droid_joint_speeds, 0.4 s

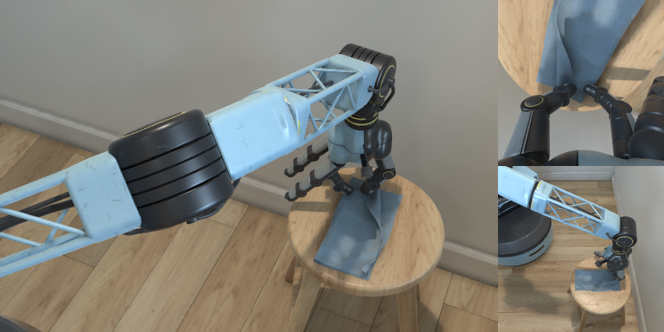R joints 18 66 53 70 -54 66 -121, 897 107 474, 4 -2 -100, -93 38 -4, 10, tips 0 -20 176, 30 124 158, 0 14 178, -30 124 157. Torso joints 80. Camera 421 -649 1480, 22 64 -73, 94 -35 -3

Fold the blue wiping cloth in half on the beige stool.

[0.00, 0.00, 0.00, 0.00, 0.00, 0.00, 0.00, 0.73, 0.000, -0.049, 0.004, 0.000, 0.000, 0.000, 0.000, 0.000, 0.000, 0.000, 0.000, 0.000, 0.000]
